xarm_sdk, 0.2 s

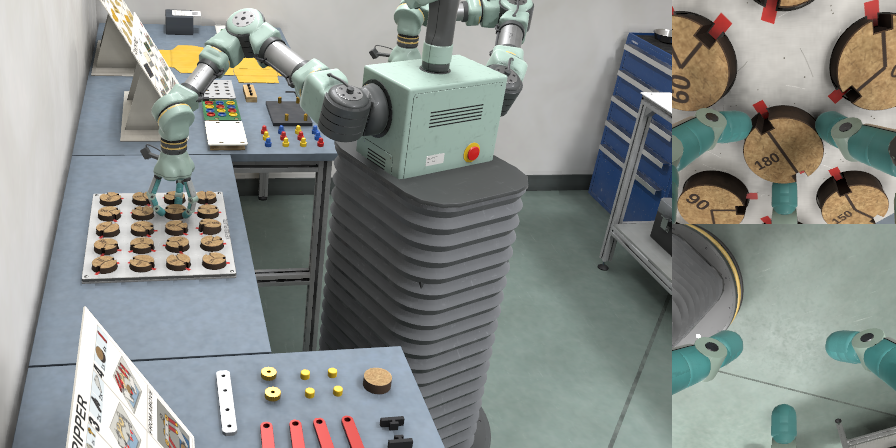R 432 -237 179, 0 0 -100, 27 -96 0, 59, tips 0 -38 147, 33 19 147, -33 19 146. L 316 491 29, 0 0 -100, 81 -58 0, 48, tips 0 31 147, 27 -16 147, -29 -16 147. Base. Camera -1297 1136 932, 73 -50 -47, -53 -84 8
right.set_servo_cartesian([432.0, -237.2, 178.7, -179.9, 0.0, 15.7])
right.set_gripper_position(354)
right.move_thumb(0.0, -37.5, 146.8)
right.move_index(32.6, 19.2, 146.5)
right.move_middle(-32.5, 18.7, 146.4)
left.set_servo_cartesian([316.0, 491.1, 29.4, 179.8, 0.2, 54.5])
left.set_gripper_position(285)
left.move_thumb(0.0, 31.0, 146.8)
left.move_index(27.2, -15.9, 146.8)
left.move_middle(-28.7, -16.1, 146.9)
base.move(0.0, 0.0, 0.0)

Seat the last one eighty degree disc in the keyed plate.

right.set_servo_cartesian([431.8, -237.3, 178.9, -180.0, -0.1, 15.7])
right.set_gripper_position(355)
right.move_thumb(0.0, -37.5, 146.9)
right.move_index(31.9, 18.6, 146.5)
right.move_middle(-31.8, 18.5, 146.4)
left.set_servo_cartesian([317.0, 492.2, 58.7, 179.8, 0.1, 54.5])
left.set_gripper_position(315)
left.move_thumb(0.0, 34.0, 146.8)
left.move_index(29.7, -17.9, 146.8)
left.move_middle(-31.7, -17.6, 146.9)
